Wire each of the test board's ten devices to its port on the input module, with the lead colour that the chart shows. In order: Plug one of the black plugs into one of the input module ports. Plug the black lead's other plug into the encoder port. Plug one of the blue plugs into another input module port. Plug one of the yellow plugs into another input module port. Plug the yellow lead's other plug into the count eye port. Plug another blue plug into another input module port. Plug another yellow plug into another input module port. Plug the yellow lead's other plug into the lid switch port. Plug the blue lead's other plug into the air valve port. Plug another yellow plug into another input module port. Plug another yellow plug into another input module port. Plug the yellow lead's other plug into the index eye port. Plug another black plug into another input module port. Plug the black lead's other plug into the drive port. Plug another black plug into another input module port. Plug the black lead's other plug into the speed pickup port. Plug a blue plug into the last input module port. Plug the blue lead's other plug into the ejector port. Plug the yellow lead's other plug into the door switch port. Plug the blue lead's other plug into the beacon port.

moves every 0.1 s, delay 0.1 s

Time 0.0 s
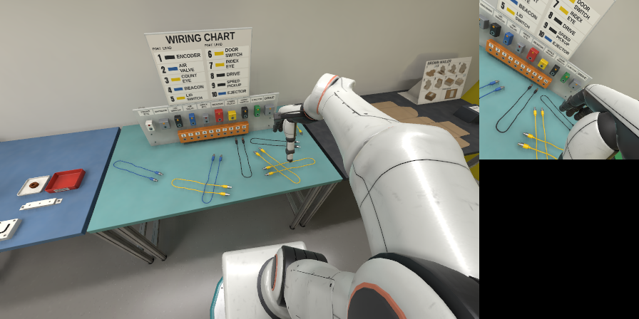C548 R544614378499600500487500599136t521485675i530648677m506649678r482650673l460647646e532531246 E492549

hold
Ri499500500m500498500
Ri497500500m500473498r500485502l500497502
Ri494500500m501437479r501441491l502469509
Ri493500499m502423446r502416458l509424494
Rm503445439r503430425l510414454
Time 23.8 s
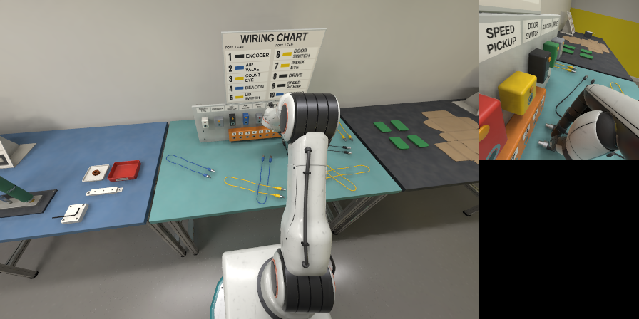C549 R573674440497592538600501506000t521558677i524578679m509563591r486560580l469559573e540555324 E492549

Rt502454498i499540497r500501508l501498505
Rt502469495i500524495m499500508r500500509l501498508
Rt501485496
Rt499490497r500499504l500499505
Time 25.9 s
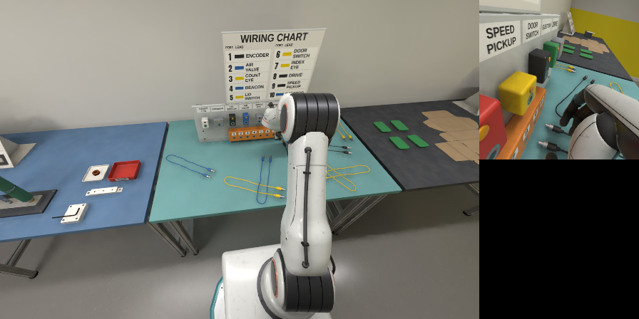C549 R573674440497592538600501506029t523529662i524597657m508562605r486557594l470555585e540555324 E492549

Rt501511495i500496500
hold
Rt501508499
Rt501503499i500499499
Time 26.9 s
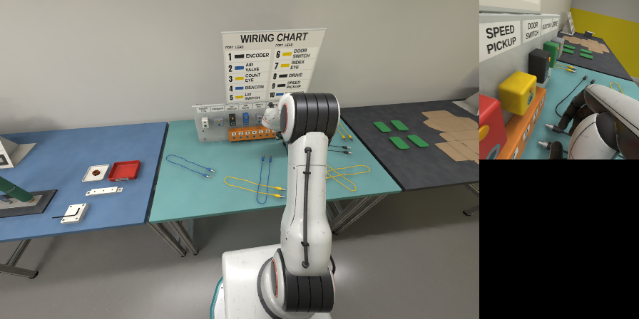C549 R573674440497592538600501506011t524543654i525590656m509562605r486557594l470555585e540555324 E492549

hold
Rm500500501
hold
hold
hold
R501499498
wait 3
R500505501500499499500
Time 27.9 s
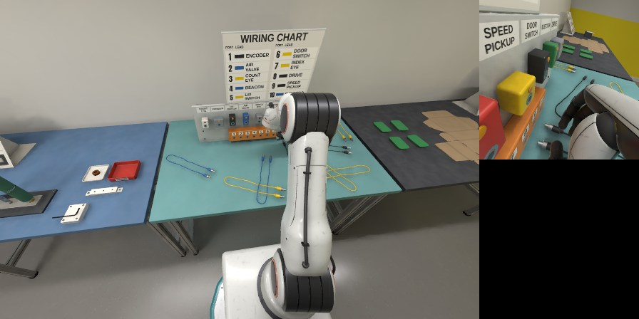C549 R573674439497592538600501506011t524543654i525590656m509562605r486557594l470555585e540555324 E492549

R499512503500497499500
R498519504500497500500
R499522504500497500500
R499519501
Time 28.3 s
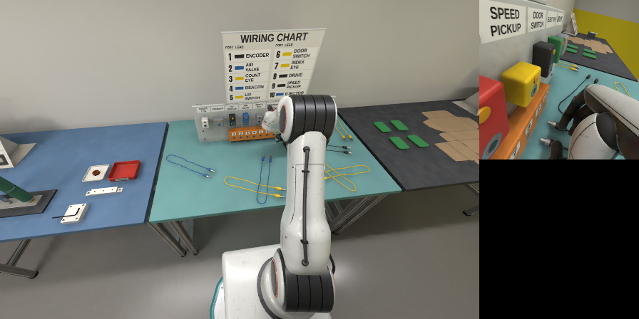C549 R572680441496593538600500509011t524543654i525590656m509562605r486557594l470555585e540559328 E492549

R499512500
R499505499
hold
hold
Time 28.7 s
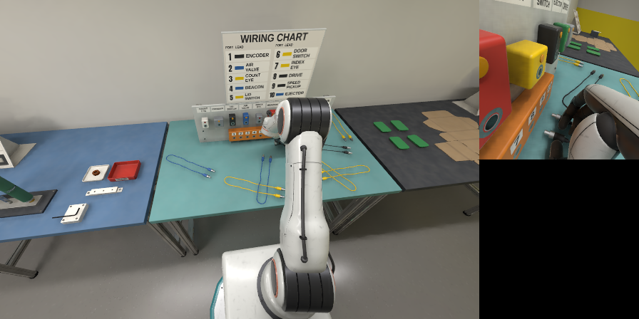C549 R572686441496593538599500510011t524543654i525590656m509562605r486557594l470555585e540561330 E492549

hold
R501500499
R501501498500499500500
R501501498
R500502498
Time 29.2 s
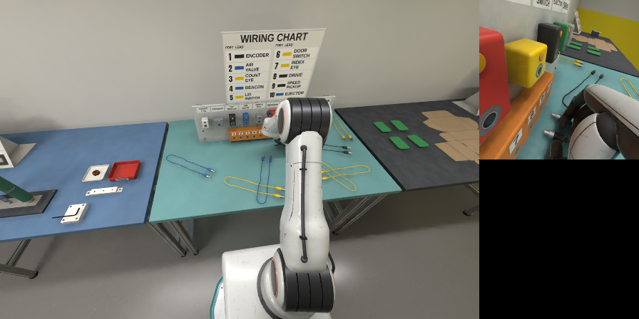C549 R572686441496593538599500511011t524543654i525590656m509562605r486557594l470555585e540561330 E492549

R500503498
R500499499
Ri499500501
hold
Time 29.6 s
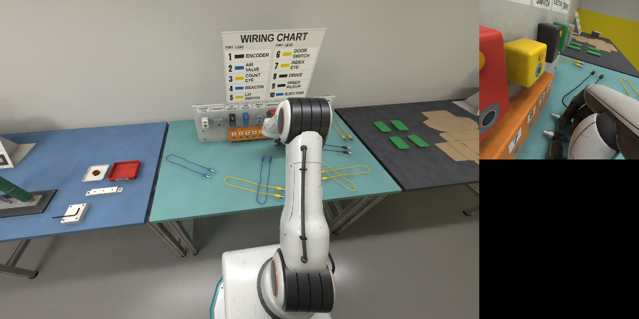C549 R572686441496593538599500511011t524543654i525590657m509562605r486557594l470555585e540561330 E492549

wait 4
R499500498
R498500498
R497501498
R496501498i500500499
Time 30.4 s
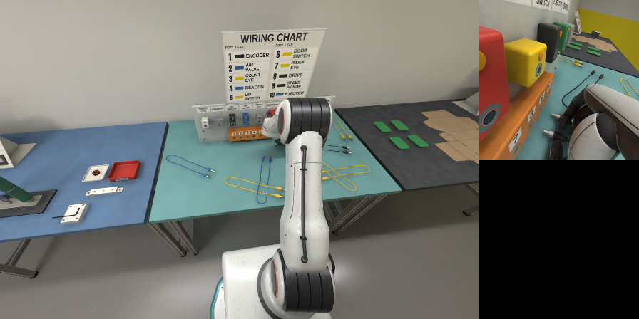C549 R572686441496593538599500511011t524543654i525590657m509562605r486557594l470555585e540561330 E492549

R496502498
R497502499
R497502499
R496502499i500499500
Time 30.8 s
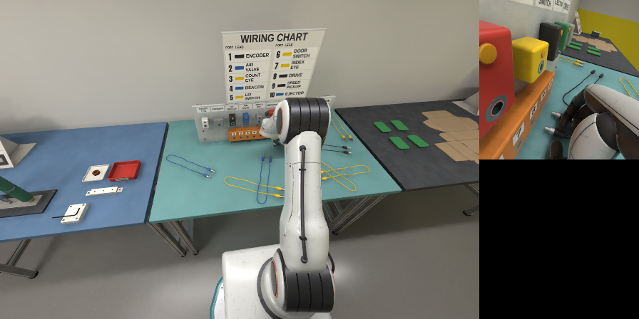C549 R570686441496593538599499511011t524543654i525590656m509562605r486557594l470555585e539561330 E492549

R496503498
R496503498i500500501
R497503498
R498503499
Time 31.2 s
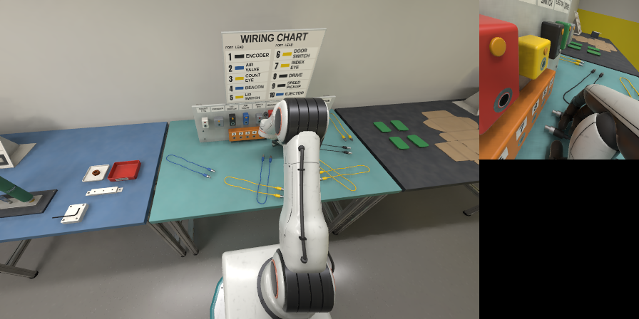C549 R569686441497593538599499511011t524543654i525589656m509562605r486557594l470555585e539561330 E492549

Ri499500501
hold
Ri499501501
hold
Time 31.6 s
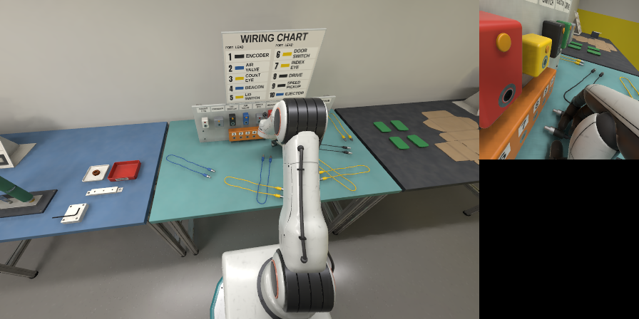C549 R568687441497593538599499511010t524544654i525589657m509562605r486557594l470555585e538561330 E492549

hold
R500501498
R499501498
R498500499i499502500
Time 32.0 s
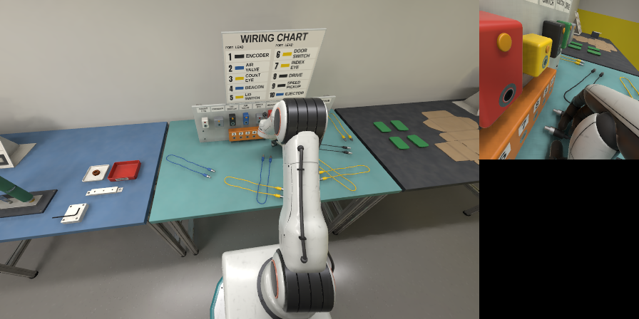C549 R568687441497593538599499511010t524544654i525589657m509562605r486557594l470555585e538561330 E492549

R496500499i500501500
R495498499
R495498498i500499499
R496499498
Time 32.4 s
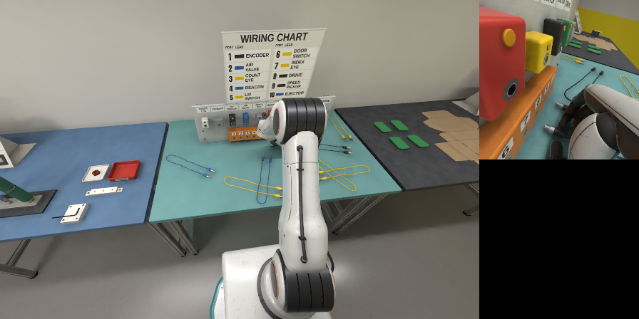C549 R566687440496593538599500511011t524544654i525591657m509562606r486557594l470555585e537561330 E492549

hold
R499499500
hold
hold
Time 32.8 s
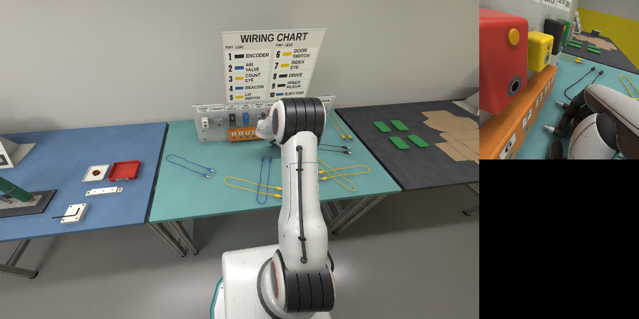C549 R565687440496593538599500511011t524543654i525590656m509562606r486557594l470555585e537561330 E492549

hold
hold
hold
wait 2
R501500499
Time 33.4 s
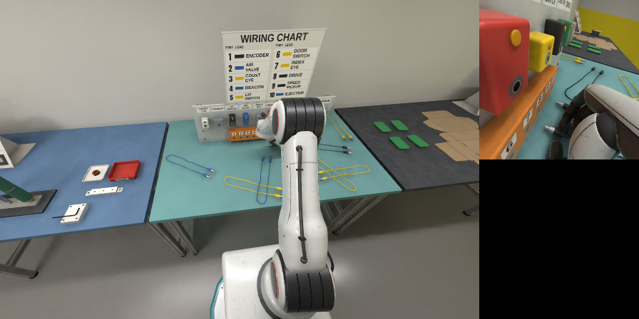C549 R565687440496593538599500511011t524543654i525590656m509562606r486557594l470555585e537561330 E492549

R501501499
hold
R500501499
R500501499
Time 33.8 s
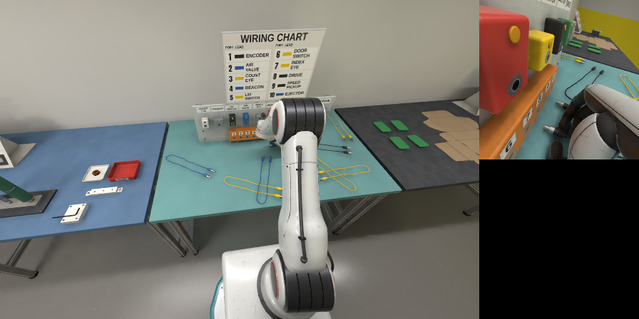C549 R565688440496593538599500511011t524543654i525590656m509562606r486557594l470555585e537561330 E492549

R500501499
R500502499
Rt500500501
R500499499i500500501
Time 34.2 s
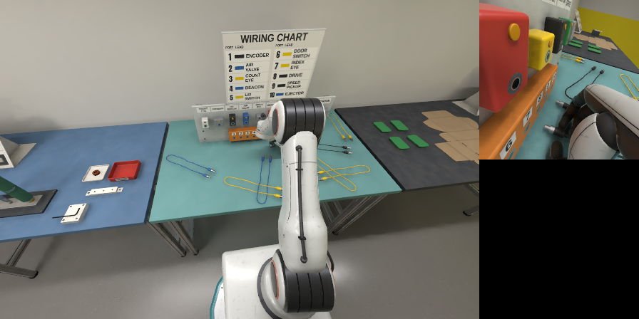C549 R565688440496593538599500511011t524544654i525590656m509562606r486557594l470555585e537561330 E492549

hold
hold
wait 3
R501500499t500504500i501495500
hold
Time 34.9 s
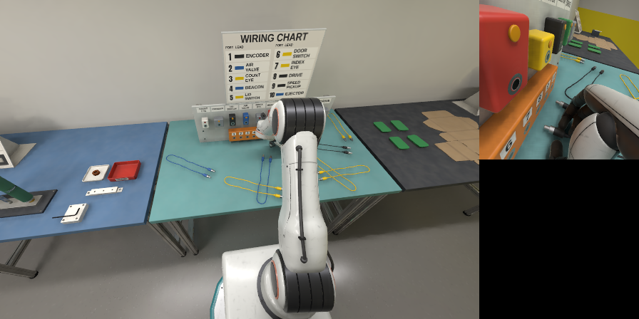C549 R565688440496593538599500511011t525544655i525590657m509562605r486557594l470555585e537561330 E492549

Rt500504500i501495500
Rt500503500i500495500
R500500499i500495500
Rt499502500i500495500
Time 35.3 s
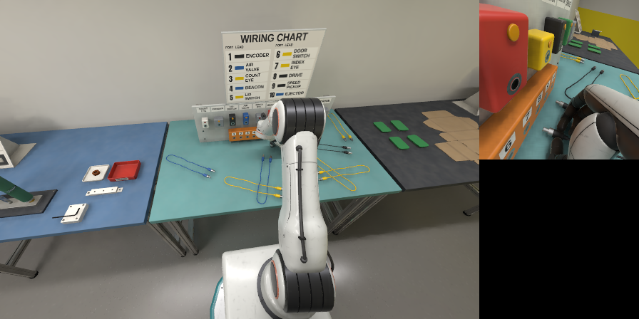C549 R565688440496593538599500511002t525549655i526583657m509562605r486557594l470555585e537561330 E492549

Rt500498500i500499500
Rt500501499i500498499m500500499r500500498l500500499
Rt500503498i500496497m500499495r500500496l500500496
Rr500500496l501500496
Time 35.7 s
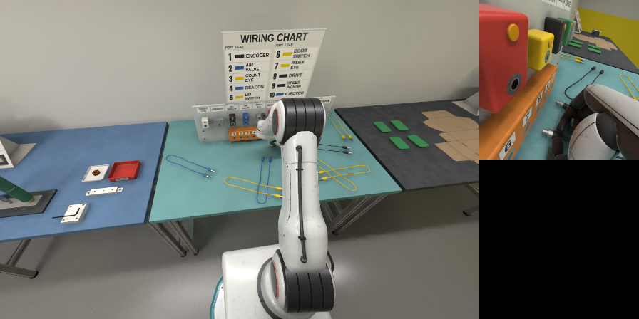C549 R565688440496593538599500511002t525549654i526581657m509562605r486557594l470555585e537561330 E492549

Rt500504499m500500495r500500496l501501496
Rt500503500i500498500m500500495r500500496l501501496
Rt500502500i500499500r500500496
Rm500501496r500501497l500501497
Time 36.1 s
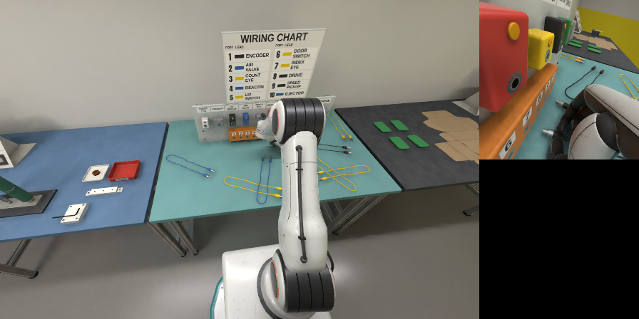C549 R565688440496593538599500511000t525550654i526581656m509561598r486557587l471556579e537561330 E492549

Rm500501498l499501499
R500498499t500503499i501497499r499502499
R500497499t500505498i501494497m500501498r499502498l500501499
R500494499i501495498m500501497r500501497l500501497
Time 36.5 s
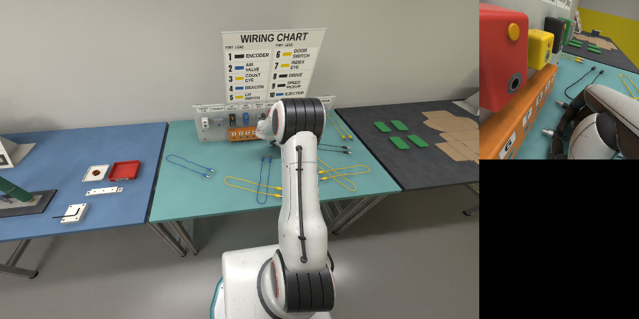C549 R565688440496593538599500511000t525550654i526581657m509562595r486558585l469557577e537561330 E492549

R500492499m500501496r500501496
R499490499m500501496l500501497
R497489497r500501497
R496490495r500502498
